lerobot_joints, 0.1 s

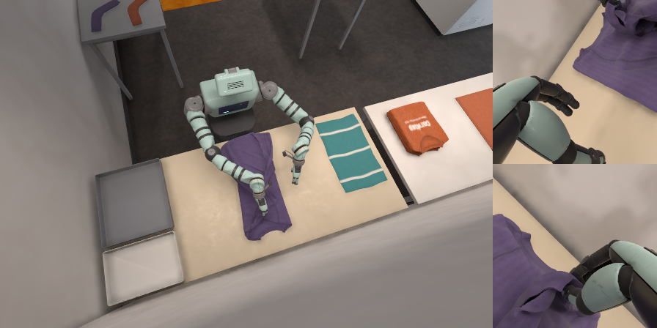R joints 101 19 -63 43 58 -71 77, 780 -10 91, 23 -1 -97, 97 -5 24, 0, tips 14 38 102, 17 50 105, 4 49 104. L joints 71 52 -25 94 88 -104 58, 647 214 122, 0 0 -100, -97 25 0, 57, tips 13 -4 104, 18 -74 105, 4 -74 105. Torso joints 137. Base. Camera 937 -197 1430, -32 12 -94, 29 96 3
{"right_j1.pos": 100.9, "right_j2.pos": 18.6, "right_j3.pos": -63.3, "right_j4.pos": 43.1, "right_j5.pos": 58.3, "right_j6.pos": -71.3, "right_j7.pos": 77.2, "right_grip.pos": 0, "right_thumb_x.pos": 14.1, "right_thumb_y.pos": 37.5, "right_thumb_z.pos": 101.7, "right_index_x.pos": 16.9, "right_index_y.pos": 50.1, "right_index_z.pos": 105.4, "right_middle_x.pos": 3.8, "right_middle_y.pos": 48.7, "right_middle_z.pos": 104.4, "left_j1.pos": 71.0, "left_j2.pos": 51.8, "left_j3.pos": -25.2, "left_j4.pos": 94.1, "left_j5.pos": 87.6, "left_j6.pos": -104.1, "left_j7.pos": 58.0, "left_grip.pos": 71, "left_thumb_x.pos": 12.7, "left_thumb_y.pos": -4.4, "left_thumb_z.pos": 104.3, "left_index_x.pos": 17.7, "left_index_y.pos": -73.9, "left_index_z.pos": 105.1, "left_middle_x.pos": 3.6, "left_middle_y.pos": -73.9, "left_middle_z.pos": 105.1, "t1.pos": 136.7, "forward.pos": 0.0, "left.pos": 0.0, "turn_left.pos": 0.0}

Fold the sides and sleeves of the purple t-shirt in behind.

{"right_j1.pos": 100.8, "right_j2.pos": 24.0, "right_j3.pos": -62.4, "right_j4.pos": 50.0, "right_j5.pos": 61.6, "right_j6.pos": -74.7, "right_j7.pos": 76.6, "right_grip.pos": 0, "right_thumb_x.pos": 17.7, "right_thumb_y.pos": 63.2, "right_thumb_z.pos": 85.9, "right_index_x.pos": 16.3, "right_index_y.pos": 26.9, "right_index_z.pos": 94.0, "right_middle_x.pos": 4.0, "right_middle_y.pos": 38.9, "right_middle_z.pos": 99.5, "left_j1.pos": 71.0, "left_j2.pos": 51.8, "left_j3.pos": -25.2, "left_j4.pos": 94.2, "left_j5.pos": 87.6, "left_j6.pos": -104.2, "left_j7.pos": 58.1, "left_grip.pos": 71, "left_thumb_x.pos": 12.7, "left_thumb_y.pos": -4.6, "left_thumb_z.pos": 104.2, "left_index_x.pos": 17.6, "left_index_y.pos": -74.4, "left_index_z.pos": 104.9, "left_middle_x.pos": 3.6, "left_middle_y.pos": -74.7, "left_middle_z.pos": 105.4, "t1.pos": 136.4, "forward.pos": 0.2, "left.pos": 0.1, "turn_left.pos": 0.0}
